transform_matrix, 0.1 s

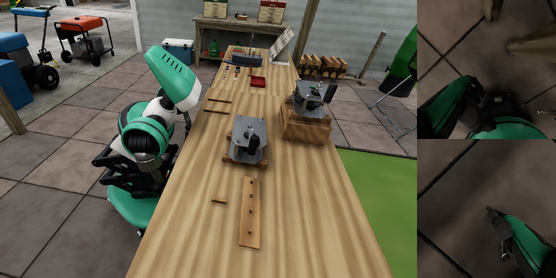R 382 -138 70, 5 71 -71, 17 -70 -69, 26, tips 55 104 74, 26 141 100, 3 149 107, -17 145 97, -40 123 85. L 178 376 271, 0 -88 -47, 0 -47 88, 21, tips 17 -22 107, 17 -72 108, 6 -44 74, -10 -40 66, -22 -39 59. Base. Camera 523 -846 1447, -12 77 -62, 98 19 5
right matrix: 0.984 0.173 0.048 0.382 0.089 -0.702 0.706 -0.138 0.156 -0.690 -0.706 0.070; gripper: 0.026; thumb: 0.055 0.104 0.074; index: 0.026 0.141 0.100; middle: 0.003 0.149 0.107; ring: -0.017 0.145 0.097; little: -0.040 0.123 0.085
left matrix: 1.000 -0.001 0.003 0.178 0.002 -0.471 -0.882 0.376 0.002 0.882 -0.471 0.271; gripper: 0.021; thumb: 0.017 -0.022 0.107; index: 0.017 -0.072 0.108; middle: 0.006 -0.044 0.074; ring: -0.010 -0.040 0.066; little: -0.022 -0.039 0.059
base: 0.000 0.000 0.000

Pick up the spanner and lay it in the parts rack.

right matrix: 0.982 0.186 0.044 0.379 0.092 -0.658 0.747 -0.138 0.168 -0.729 -0.663 0.078; gripper: 0.032; index: 0.026 0.143 0.097; middle: 0.010 0.160 0.093
left matrix: 1.000 0.000 0.002 0.179 0.002 -0.472 -0.882 0.376 0.001 0.882 -0.472 0.271; index: 0.016 -0.072 0.108; little: -0.021 -0.039 0.059
